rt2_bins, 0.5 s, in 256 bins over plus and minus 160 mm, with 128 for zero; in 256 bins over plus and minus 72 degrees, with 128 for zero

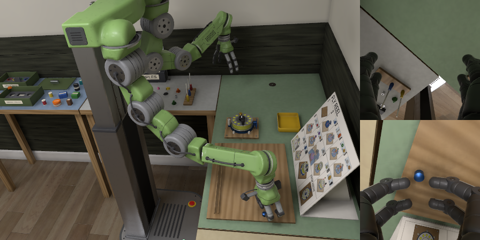R 572 -342 24, 13 7 -99, -45 89 0, 25, tips 18 -21 131, 18 20 131, -18 20 131, -18 -20 131. L 333 485 179, 0 0 -100, 70 -71 0, 126, tips 18 74 147, 18 -74 147, -18 -74 147, -18 74 147. Base. Camera 538 -1178 1041, -24 78 -58, 97 21 -12

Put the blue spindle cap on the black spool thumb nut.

0 127 128 118 128 128 128 207 128 129 128 128 127 128 128 127 128 128 129 128 128 128 128 128 128 128 0 128 128 128 128 128 128 128 128 128 128 128 128 128 128 128
